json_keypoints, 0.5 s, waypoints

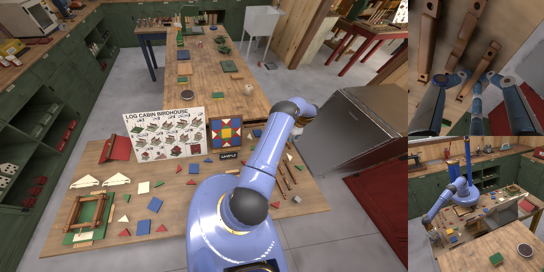R 435 -469 17, 0 0 -100, -1 -100 0, 13, tips 0 -18 147, 9 9 145, -10 9 145. Base. Head -8 55. Camera 12 141 768, 57 -8 -82, -14 -99 0
{"arm": {"points": [435.0, -469.6, 136.8, 435.3, -452.8, 16.8, 435.1, -486.1, 16.8], "thumb": [0.0, -18.1, 146.6], "index": [9.4, 8.6, 144.6], "middle": [-9.5, 8.9, 144.6]}, "base": [0.0, 0.0, 0.000], "head": [-0.140, 0.961]}

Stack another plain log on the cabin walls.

{"arm": {"points": [435.1, -469.8, 157.5, 435.3, -459.6, 37.5, 435.5, -479.6, 37.5], "thumb": [0.0, 4.7, 134.3], "index": [-11.3, -6.3, 128.7], "middle": [10.0, -5.4, 129.6]}, "base": [0.5, -0.4, 0.000], "head": [-0.141, 0.960]}
